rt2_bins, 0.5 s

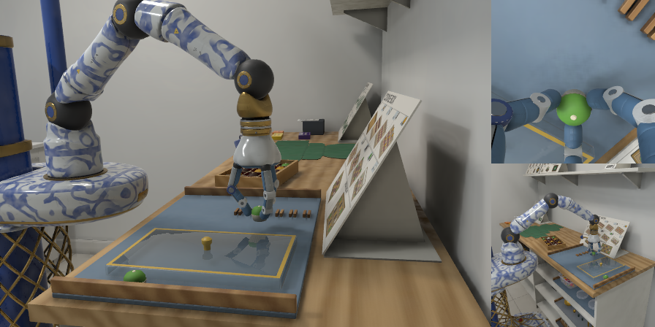R 586 -206 54, 1 0 -100, 100 6 1, 28, tips 0 -21 146, 20 11 146, -19 11 146. Base. Camera 729 -1019 307, -20 96 -19, 98 19 -4

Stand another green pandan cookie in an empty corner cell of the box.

0 120 180 158 128 128 128 231 128 128 128 128 128 128 128 128 128 128 128 128
